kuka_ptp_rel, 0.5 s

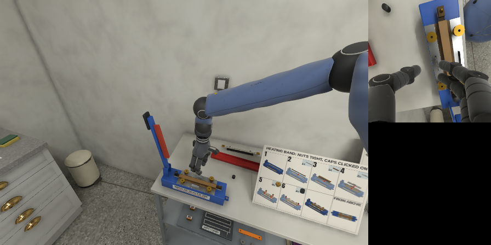R joints 107 15 -119 103 -63 10 24, 721 17 127, 0 -1 -100, -89 46 0, 36, tips 0 -30 176, 15 28 178, -15 29 178. Torso joints 730. Camera 146 11 767, 83 14 -54, 16 -99 0

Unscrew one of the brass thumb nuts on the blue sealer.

PTP_REL {A1 0.31, A2 -9.90, A3 1.75, A4 -3.30, A5 0.42, A6 2.29, A7 -7.47}
GRIP(36.6)
